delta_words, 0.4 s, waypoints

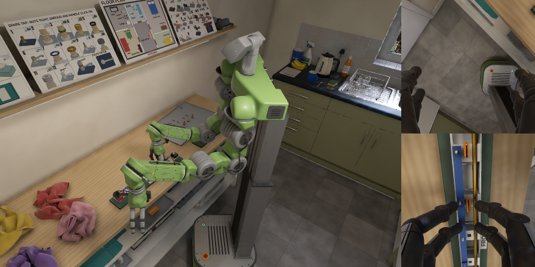R -198 1135 1191, 4 100 -2, 79 -4 -62, 22, tips 18 -21 147, 18 17 147, -18 16 147, -18 -16 146. L -197 922 662, 0 100 0, -4 0 100, 126, tips 18 74 147, 18 -74 147, -18 -74 147, -18 74 147. Base. Camera 2068, 3 60 80, 100 -5 0

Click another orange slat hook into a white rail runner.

R right 1 up 27 away 16 close 3t500503500i500500500m500501500r500500500 L right 0 tipaway 0 B500500500
